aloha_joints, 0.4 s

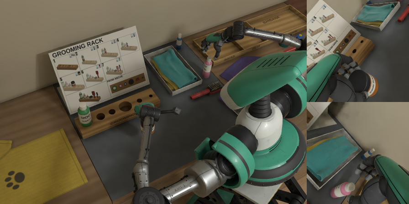R joints 108 87 -82 127 73 -73 44, 482 -311 159, 0 0 -100, 100 -3 0, 49, tips 15 15 124, 21 79 125, 4 80 126, -13 79 122, -27 81 110. L joints 135 80 -113 135 89 -57 18, 430 179 138, 0 0 -100, -77 63 0, 50, tips 15 -17 124, 21 -81 125, 4 -82 125, -13 -76 122, -28 -77 110. Torso joints 172. Base. Camera -115 798 1272, 41 -48 -77, -74 -67 3
[2.356, 1.398, -1.977, 2.358, 1.559, -0.994, 0.310, 0.52, 0.015, -0.017, 0.124, 0.021, -0.081, 0.125, 0.004, -0.082, 0.125, -0.013, -0.076, 0.122, -0.028, -0.077, 0.110, 1.887, 1.525, -1.435, 2.225, 1.278, -1.275, 0.771, 0.51, 0.015, 0.015, 0.124, 0.021, 0.079, 0.125, 0.004, 0.080, 0.126, -0.013, 0.079, 0.122, -0.027, 0.081, 0.110, 0.172, 0.000, 0.000, 0.000]

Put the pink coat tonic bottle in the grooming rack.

[2.357, 1.397, -1.976, 2.358, 1.560, -0.995, 0.310, 0.36, 0.017, -0.042, 0.118, 0.021, -0.065, 0.123, 0.004, -0.073, 0.123, -0.013, -0.076, 0.122, -0.028, -0.077, 0.110, 1.837, 1.542, -1.464, 2.243, 1.221, -1.216, 0.794, 0.43, 0.016, 0.023, 0.123, 0.021, 0.076, 0.125, 0.004, 0.077, 0.125, -0.013, 0.079, 0.122, -0.027, 0.081, 0.110, 0.172, 0.000, 0.000, 0.000]
